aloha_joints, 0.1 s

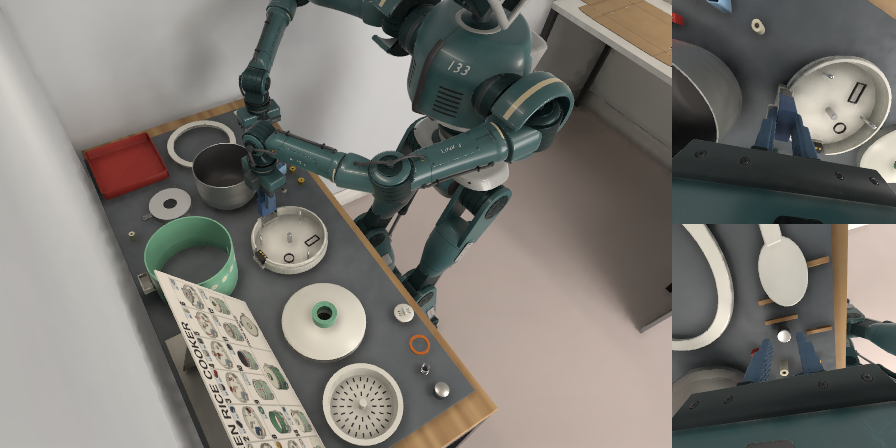R joints 84 66 -109 106 80 -67 -47, 408 -331 51, 0 0 -100, -100 0 0, 34. L joints 77 -9 -87 52 76 -86 71, 510 -89 99, 0 0 -100, -19 98 0, 21. Torso joints 448. Base. Camera 812 654 1046, -35 -50 -79, -85 52 5
[1.337, -0.153, -1.517, 0.899, 1.334, -1.493, 1.242, 0.19, 1.458, 1.146, -1.904, 1.850, 1.398, -1.166, -0.823, 0.31, 0.448, 0.000, 0.000, 0.000]

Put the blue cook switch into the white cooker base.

[1.336, -0.138, -1.535, 0.910, 1.360, -1.465, 1.239, 0.00, 1.447, 1.137, -1.908, 1.842, 1.390, -1.153, -0.818, 0.31, 0.448, 0.000, 0.000, 0.000]
